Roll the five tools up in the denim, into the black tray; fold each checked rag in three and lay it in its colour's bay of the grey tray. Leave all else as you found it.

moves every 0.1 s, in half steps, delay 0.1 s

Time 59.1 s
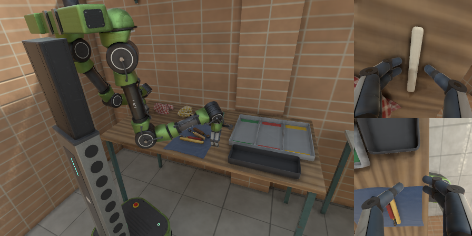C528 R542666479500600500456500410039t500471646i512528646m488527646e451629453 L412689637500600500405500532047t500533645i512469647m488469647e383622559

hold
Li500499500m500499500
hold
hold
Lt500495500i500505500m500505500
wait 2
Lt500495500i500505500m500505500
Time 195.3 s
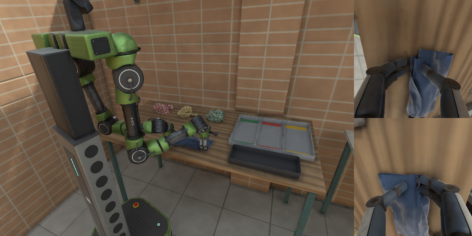C528 R530686503508598516457517412023t500480645i512520646m488520646e438649450 L478687519514595527542470585024t500521645i512480646m488480646e383647519

Rt500503501i500496501m500497501 Lt500498501i500503501m500503501
R494498496t500504500i500496500m500496500 Lt500497501i500504501m500504501
R494498496t500505500i500495500m500496500 Lt500496500i500505500m500504500
Rt500505500i500494500m500495500 Lt500495500i500505500m500505500
Rt500505500i500495500m500495500 L496500500t500495500i500506500m500506500
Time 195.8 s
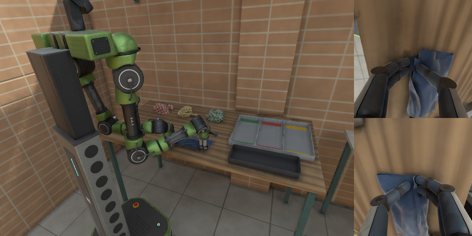C528 R530687502508598516457517412010t500487645i512513647m488514646e437649450 L478687519514595527542470585012t500515646i512486647m488486647e383647519

Rt500505500i500495500m500495500 Lt500495500i500505500m500505500
Rt500505500i500494500m500495500 Lt500495500i500506500m500505500
Rt500505500i500495500m500495500 Lt500495500i500506500m500506500
Rt500505500i500494500m500495500 Lt500495500i500506500m500505500
Rt500505500i500493500m500494500 Lt500495500i500506500m500506500
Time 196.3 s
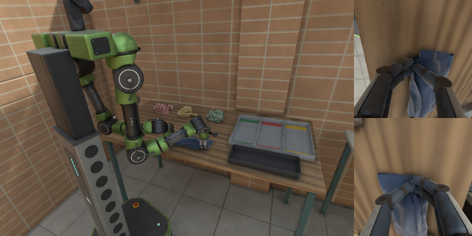C528 R529687502508598516457517412000t500493646i512507647m488508647e437649450 L478687519514595527542470585000t500508645i512494647m488494647e382647519

Ri500494499m500494499 Lt500495500
Rt500505498i500495498m500496499 Lt500490495i500509496m500508496
Rt500515493i500487494m500489495 Lt500481489i500517491m500516492
Rt500524486i500480489m500482490 Lt500474483i500523487m500522487
Rt500529482i500475486m500478488 Lm500521489
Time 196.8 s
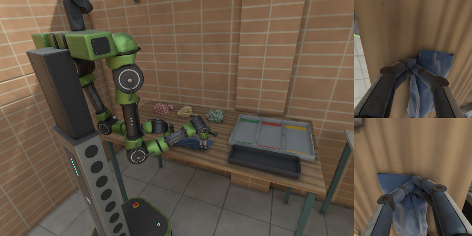C528 R529687502508598516457517412000t500494647i512505649m488506648e437649450 L478687519514595527542470585000t500503645i512498647m488498647e382647519

Lt500477486i500520489
Rt500527483i500476487
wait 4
R496498494 L496498498
R494496490 L496496494498500500500
R490494484502500500500 L492494490
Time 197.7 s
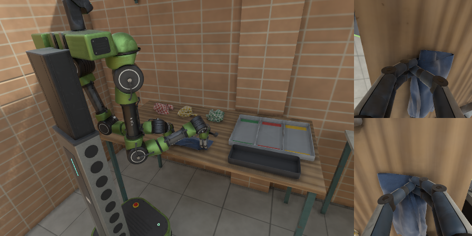C528 R529687501508598516457517412000t500496646i512505648m488504647e437649450 L478687519514595527542470585000t500500644i512501646m488500646e382647519

R488492480 L490494488496500502500
R486492476502500498500 L490494486494500502500
R486492474502500498500 L488494486494500502500
R484494474502500498500 L488494486494500502500
R486496474 L488496484
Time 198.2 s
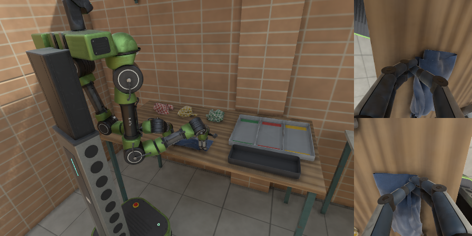C528 R527686497508598517457519412000t500496646i512505648m488504647e434649450 L477686516512596524543473586000t500500644i512501646m488500646e382647519

R486498474502500498500 L488498484496500502500t500505502i500497501m500497501
R486500472502500498500 L488498484496500502500i500495501m500496501
R486502472504500498500 L488500484496500502500i500496500m500496500
R486502474 L488500486496500502500
R486502476 L490500486
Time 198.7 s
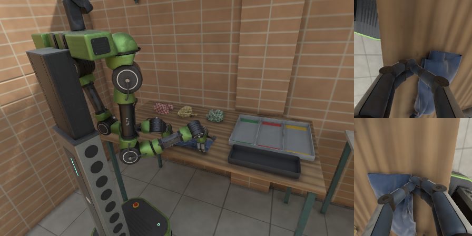C528 R525686492509598519457521412000t500496646i512505648m488504647e430649449 L475686513511597521543476587000t500503645i512497647m488497647e382647518

R488502480502500498500 L490500488t500494497i500505497m500506497
R490502482 L492500490498500502500t500491495i500508496m500508496
R492502486 L494500492t500490495i500509496m500509496
Lt500489494i500510495m500510495
L496498498t500489494i500510495m500510495
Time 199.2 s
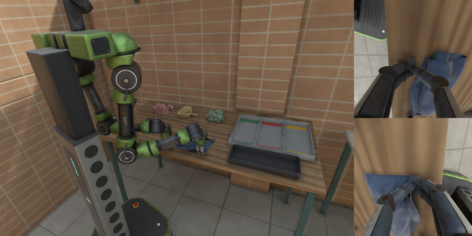C528 R523686488510597520457523413000t500496646i512505648m488504647e426648450 L473686511510597520543478587000t500501643i512498646m488498646e382647518

Lt500491495i500509496m500509496
Lt500490495
Li500509496
Lt500492496i500508496m500508496
Lt500493497i500507497m500507497
hold
Lt500494497i500506497m500506497
Lt500496498i500504498m500505498
Lm500504498
Li500505498m500505498
hold
hold
Lt500496498i500504498m500505498
Lm500504498
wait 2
Li500505498m500505498
Lt500495497i500505497m500505497
Lt500495498
Lt500494497i500506497m500506497
R496498498t500523486i500480489m500483491 Lt500489494i500510495m500510495
R494498496t500513492i500487493m500489495 Lt500490495m500509496
R494500494t500496498i500503498m500504499 Lm500510495
R492500492t500490500i500508499m500508500 Li500509496m500509496
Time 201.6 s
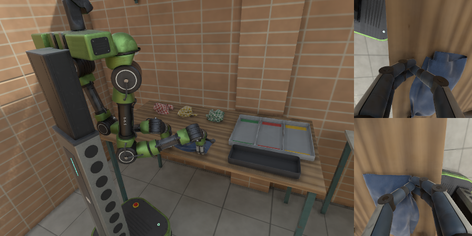C528 R523686488510597520457522412000t500496646i512505648m488504647e426648450 L473686511510597520543478587000t500501643i512498646m488498646e382647518

R494500492t500492500i500507499 Lt500492496i500508496m500508496
R494500490t500485500i500514499m500514500
R494500492t500491500i500509500m500510500 Li500507496
Rt500494500m500506500 Li500508496
hold
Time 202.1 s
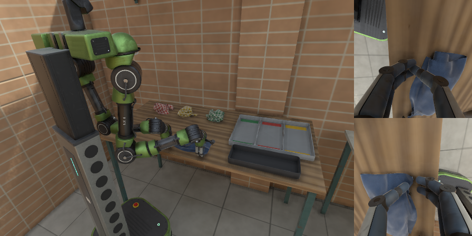C528 R522687486510597520457522412018t500481645i512516646m488517646e424648450 L473686511510597520543478587000t500501643i512498646m488498646e382647518

hold
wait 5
R496482498498500502500t500498500i500503500m500503500 L492486504496500496500
R494464500496500502500t500496500i500505500m500505500 L484470512492500494500t500496498i500504498m500504498
R486444510492500504500t500490500i500511500m500511500 L472450526486500490500t500510501i500492500m500492500
R480434526490502506500t500496500i500504500m500504500 L462438542482500486500t500508502i500494501m500494501
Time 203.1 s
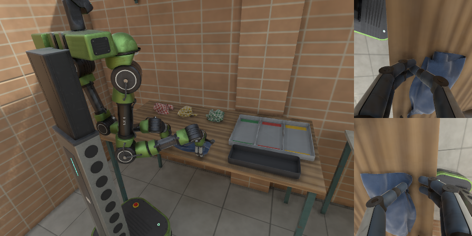C528 R522685486509598519457521412025t500479645i512520647m488520647e425648450 L473685511511598518543479588000t500501643i512498646m488498646e380648519

R472442548488502506500t500490500i500510500m500510500 L452448562478502482500t500516502i500486501m500487501
R468458568488500506500t500496500i500503500m500503500 L448466578476502478500t500507502i500494501m500494501
R464474582488500506500t500489500i500511500m500511500 L444484588474500476500t500512500i500489500m500488500
R464482590488500506500t500497500i500503500m500503500 L444494592474500476500t500504500i500496500m500496500
R466484592488500506500t500490500i500511500m500511500 L442498592474500476500t500511500i500489500m500489500
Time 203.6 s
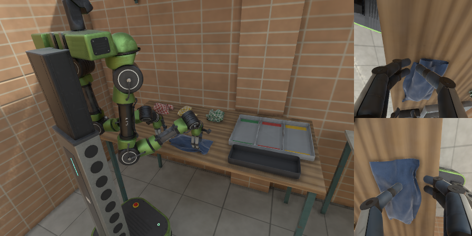C528 R517675495506599511456513411046t500468645i512531647m488531647e428648447 L465676523523597504542487590011t500515645i512487647m488487647e365650526

R466484592488500506500t500497500i500504500m500504500 L442498592476502476500t500504500i500496500m500496500
R464488592490500506500t500489500i500511500m500511500 L442500590476502476500t500511500i500489500m500489500
R464494590490500506500t500497500i500503500m500503500 L444500588476502476500t500503500i500496500m500496500
R470514572492500504500t500489500i500510500m500510500 L448500580478502478500t500510500i500489500m500489500
R478532548t500484500i500516500m500516500 L456498570482500480500t500503500i500496500m500496500
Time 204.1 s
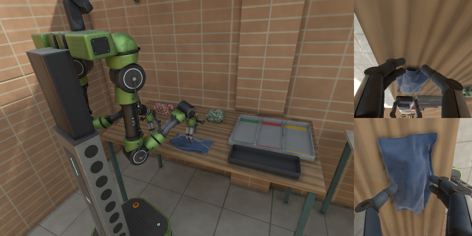C528 R510673515501600502455502410068t500457646i512542647m488542647e439649449 L453676543539591484542498591035t500527645i512475647m488475647e339647523

R488542524498500502500t500477500i500524500m500524500 L464498554486500482500t500511500i500489500m500489500
R494540510t500477500i500525500m500523500 L474498540490500486500t500516500i500484500m500484500
R496528502i500517499m500517499 L482498524t500524500i500476500m500476500
Rt500491499i500508499
L496500504
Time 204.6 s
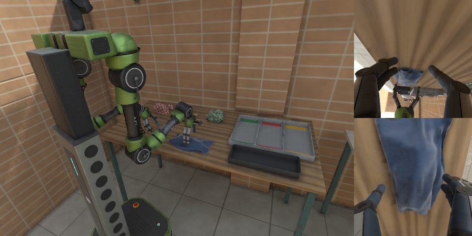C528 R508680520500600500455500410125t500429646i512571647m488571647e439649448 L447676552548585476542502591078t500548646i512453647m488453647e335645515

Rt500499500
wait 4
R500498498
L500500498
hold
hold
L498498498
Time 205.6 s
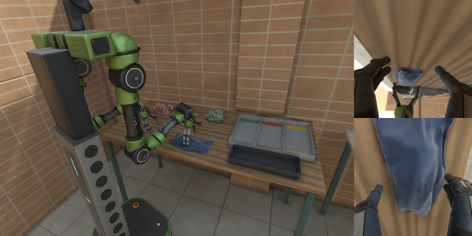C528 R508680519500600500455500410126t500427646i512572647m488572647e439649448 L447676552548585476542502591092t500555645i512446647m488446647e335645515

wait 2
R498506498
R498512496t500499500i500501500m500501500
R496524492
R496530490t500498500i500502500m500501500
R496534492t500499500i500501500m500501500
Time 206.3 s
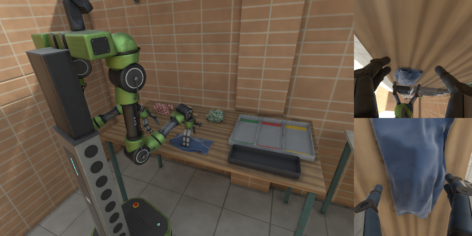C528 R508683519500600500455500410126t500426646i512573646m488573646e438649448 L447676552548585476542502591092t500555645i512446647m488446647e335645515

R496532492
R496526494498498500500
R496518494
R498510496
hold
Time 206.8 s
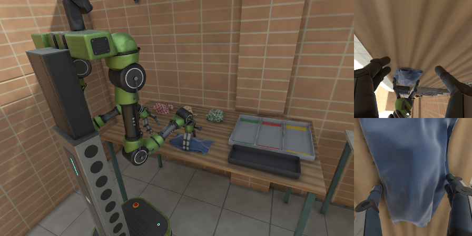C528 R507689518500600499456499410126t500425646i512574646m488574646e437649446 L447676552548585476542502591092t500555645i512446647m488446647e335645515

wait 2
Rt500502500i500499500m500499500
Rt500505502i500496502m500495502
Rt500509503i500492503m500492503
Rt500511504i500490503m500490503
Rt500510503i500491502m500492502
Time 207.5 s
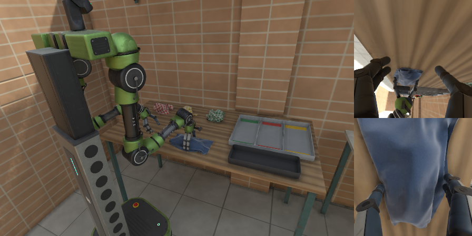C528 R507689518500600499456499410121t500431648i512569648m488569648e437649446 L447676552548585476542502591092t500555645i512446647m488446647e335645515

Rt500508502i500493501m500493501
Rt500507501
Ri500497500m500496500
Rt500505500i500497500
Rt500504500i500497500m500497500
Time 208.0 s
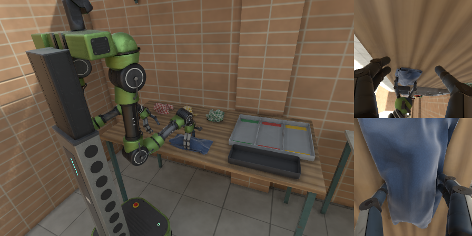C528 R507689518500600499456499410102t500441650i512560650m488560650e437649446 L447676552548585476542502591092t500555645i512446647m488446647e335645515

Rt500504499
Ri500498500m500497500
Rt500504500i500498500
Rt500504500i500497500m500497500
Ri500497499m500497499
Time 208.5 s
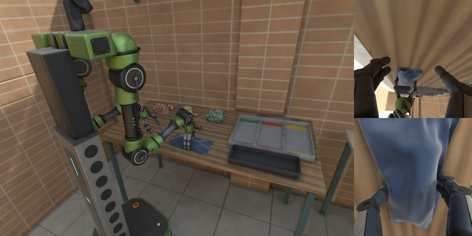C528 R507689518500600499456499410094t500445649i512557650m488556650e437649446 L447676552548585476542502591092t500555645i512446647m488446647e335645515

Rt500504499i500497499
Rt500504499i500497499m500497499
Rt500505499i500496500m500497500
Rt500506499i500495499m500495499
Rt500507499i500494499m500495499
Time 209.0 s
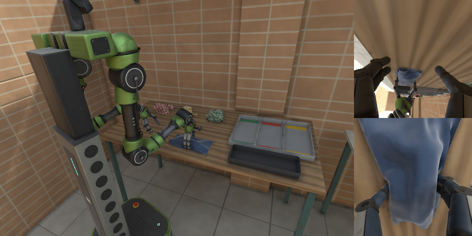C528 R507689518500600499456499410087t500448648i512553649m488552649e437649446 L447676552548585476542502591092t500555645i512446647m488446647e335645515

Rt500508499i500493499m500495499
Rt500510498i500492499m500493499
Rt500511499i500491500
Rt500512499i500489500m500491500
Rt500513499i500488499m500490499
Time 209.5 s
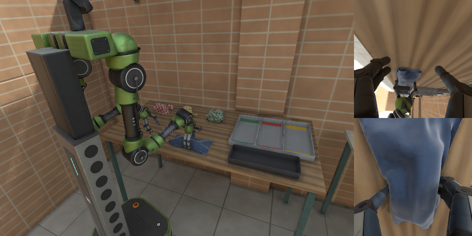C528 R507689518500600499456499410083t500450646i512551647m488549647e437649446 L447676552548585476542502591092t500555645i512446647m488446647e335645515

hold
Rm500489499
Rt500514500i500487500
Rt500515499m500489500
hold
hold
Rm500488500
hold
Ri500486500
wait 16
R498492498
R498486498
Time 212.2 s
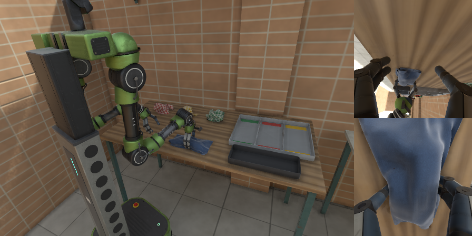C528 R507689518500600499456499410083t500450645i512551647m488549647e437649446 L447676552548585476542502591092t500555645i512446647m488446647e335645515

R498476500
R498470500
R498466500
R498462498
R498464498
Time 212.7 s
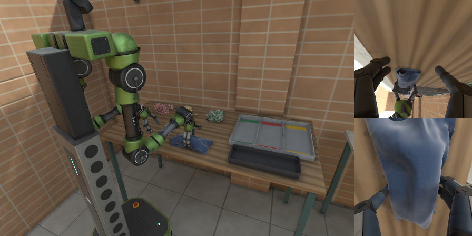C528 R507685518500600499456499410083t500450645i512551647m488549647e437649447 L447676552548585476542502591092t500555645i512446647m488446647e335645515

R498468498
R498476500
R498480500
hold
hold
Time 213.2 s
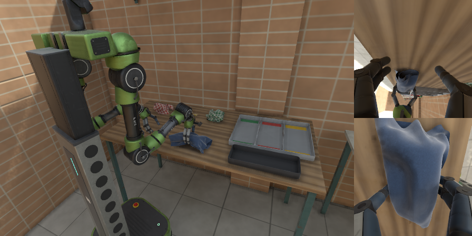C528 R507680518500600499456500410083t500450645i512551647m488549647e438649447 L447676552548585476542502591092t500555645i512446647m488446647e335645515

hold
hold
hold
hold
hold
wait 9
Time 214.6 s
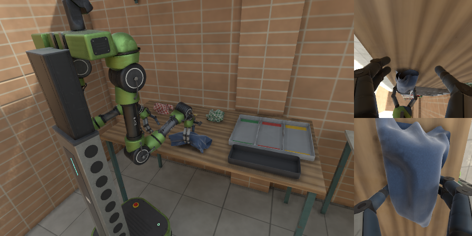C528 R507679518500600499456499410083t500450645i512551647m488549647e438649448 L447676552548585476542502591092t500555645i512446647m488446647e335645515

hold
hold
hold
hold
hold
hold
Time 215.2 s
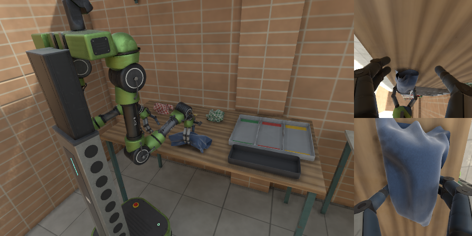C528 R507679518500600499456499410082t500450645i512551647m488549647e438649448 L447676552548585476542502591092t500555645i512446647m488446647e335645515

hold
R502490496
R504484496
R508472494
R512464492
R518456488
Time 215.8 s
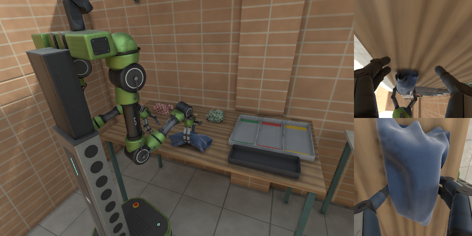C528 R508678517500600499456499410082t500450645i512551647m488549647e439649448 L447676552548585476542502591092t500555645i512446647m488446647e335645515

R524450484
R534446476
R546446470
R554452464
R562460462
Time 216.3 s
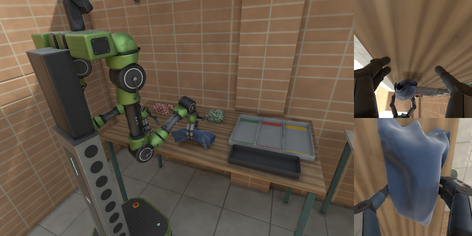C528 R513669514500600500456500410082t500450645i512550647m488549647e443650452 L447676552548585476542502591092t500555645i512446647m488446647e335645515

R566468460
R570474458
R572478458
R572482456
R572484456
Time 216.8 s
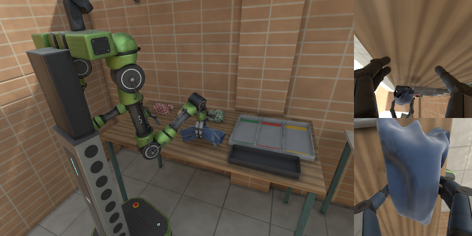C528 R527663507500600500456500410082t500450645i512550647m488549647e453649457 L447676552548585476542502591092t500555645i512446647m488446647e335645515

R572488456
R572490458
R572492458
R572494458
R572494458
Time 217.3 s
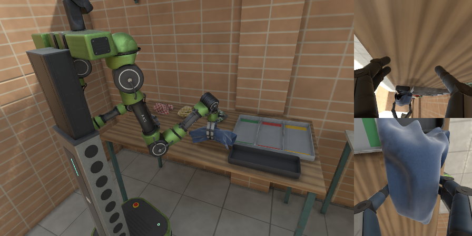C528 R542661498500600500456499410082t500450645i512550647m488549647e463647459 L447676552548585476542502591092t500555645i512446647m488446647e335645515

R572496458
R572496458
R572496460
R572494460
R572494460
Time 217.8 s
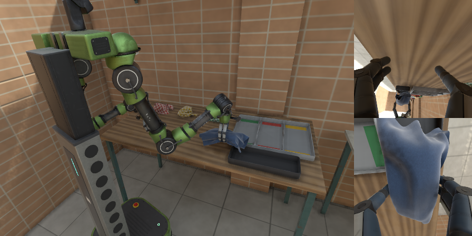C528 R557661490499600499456499410082t500450645i512550647m488549647e474644459 L447676552548585476542502591092t500555645i512446647m488446647e335645515

R572496460
R572496458
R572496458
R572494460
R574494460
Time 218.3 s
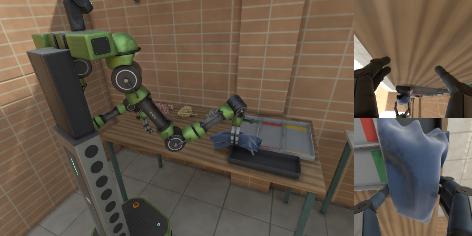C528 R572661482499600499456499410082t500450645i512550647m488549647e486640457 L447676552548585476542502591092t500555645i512446647m488446647e335645515

R572494460
R572496458
R572496458
R570498458
R568504458
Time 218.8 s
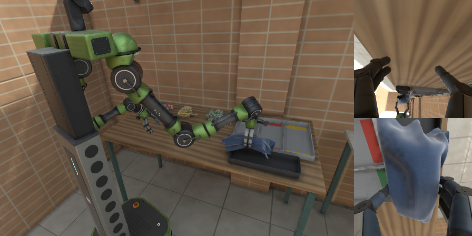C528 R587661474499600499456499410082t500450645i512550647m488549647e498632455 L447676552548585476542502591092t500555645i512446647m488446647e335645515

R566510458
R556520460
R544528466
R526534476
R512534486
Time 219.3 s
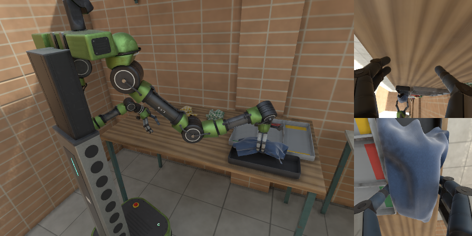C528 R600665466499600500456499410082t500450645i512550647m488549647e508625452 L447676552548585476542502591092t500555645i512446647m488446647e335645515

R502530494
R500524496
R498514498
hold
hold
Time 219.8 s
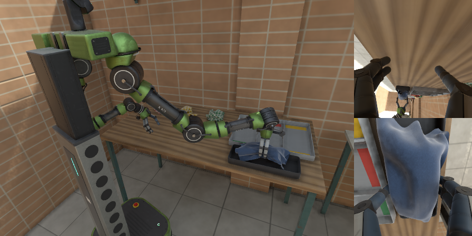C528 R602671464500600499456499410082t500450645i512550647m488549647e508624451 L447676552548585476542502591092t500555645i512446647m488446647e335645515

hold
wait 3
R496494500
R494494500
hold
hold
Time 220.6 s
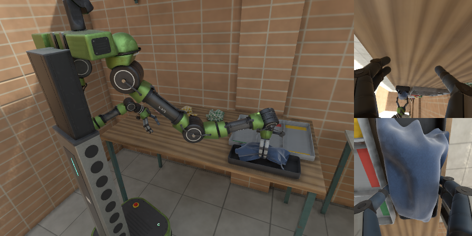C528 R602672464500600499456499410082t500450645i512550647m488549647e508624451 L447676552548585476542502591092t500555645i512446647m488446647e335645515

hold
hold
hold
R498494500
hold
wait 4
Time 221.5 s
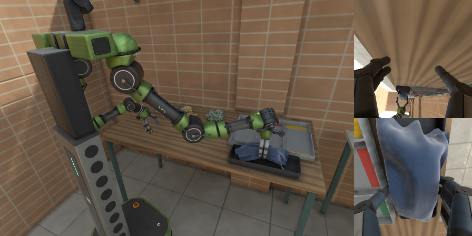C528 R602672464500600499456499410082t500450645i512550647m488549647e508624451 L447676552548585476542502591092t500555645i512446647m488446647e335645515

hold
hold
hold
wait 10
R496500500
R496506500
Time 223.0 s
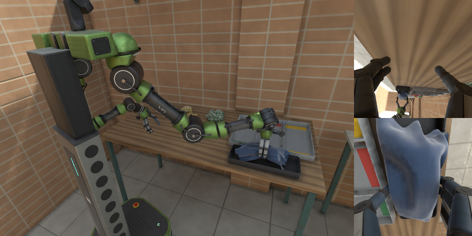C528 R602672464500600499456499410082t500450645i512550647m488549647e508624451 L447676552548585476542502591092t500555645i512446647m488446647e335645515

R496514498
R496518498
R496522498
R494524498
R496526498
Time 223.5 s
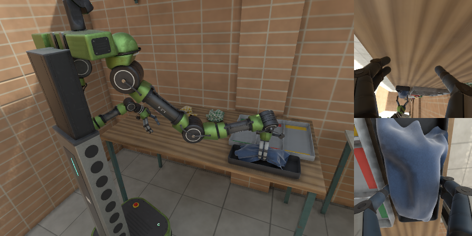C528 R601675464500600499456499410082t500450645i512550647m488549647e508624451 L447676552548585476542502591092t500555645i512446647m488446647e335645515

R494526498
R496524498
R496520498
R496514498
R496510498
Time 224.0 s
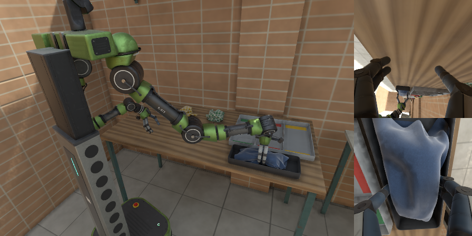C528 R601681464500600499456499410082t500450645i512550647m488549647e507625451 L447676552548585476542502591092t500555645i512446647m488446647e335645515

hold
hold
hold
hold
hold
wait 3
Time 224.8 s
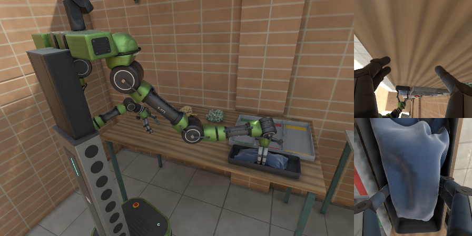C528 R601683463500600499456499410082t500450645i512550647m488549647e507625450 L447676552548585476542502591092t500555645i512446647m488446647e335645515

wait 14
R498496500
hold
hold
hold
hold
R496496500
hold
R496498500t500514500i500488500
R498498500t500509500i500492500m500492500
